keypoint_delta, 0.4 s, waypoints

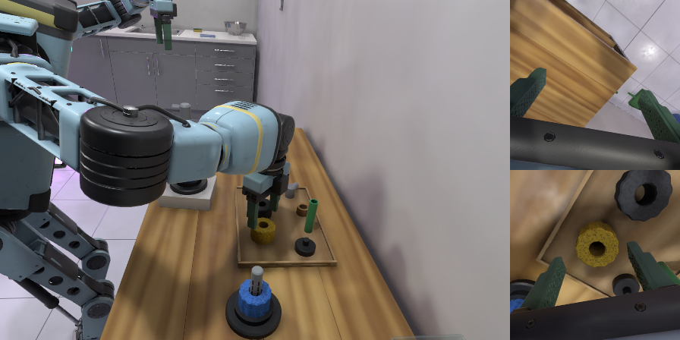R 49 438 556, 0 100 0, 60 0 80, 74. L -281 161 1051, 0 100 0, -45 0 89, 110. Base. Camera 518, 3 50 86, 100 -7 0

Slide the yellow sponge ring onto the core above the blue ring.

R501540502500499502502499501 L500500500 B500500500
